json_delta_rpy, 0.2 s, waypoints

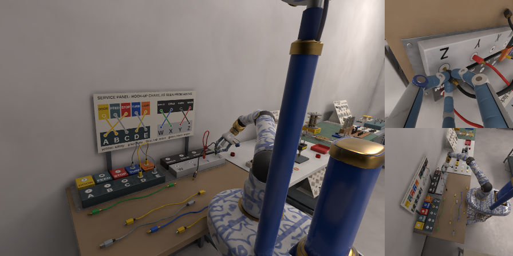R 595 -288 77, 26 54 -80, 45 67 59, 7, tips 0 -7 145, 13 6 147, -12 7 147. Base. Camera -284 596 611, 76 -58 -30, -59 -81 6

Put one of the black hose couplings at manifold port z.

{"arm": {"position": {"x": 0.3, "y": 0.0, "z": -3.3}, "rotation": {"roll": -0.6, "pitch": 0.1, "yaw": 0.0}, "grip": 0.00, "thumb": {"thumb_x": 0.0, "thumb_y": 5.2, "thumb_z": -2.7}, "index": {"index_x": -18.9, "index_y": -5.2, "index_z": -10.1}, "middle": {"middle_x": 17.9, "middle_y": -6.0, "middle_z": -9.2}}, "base": {"forward": 0.3, "left": -0.4, "turn_left": 0.0}}
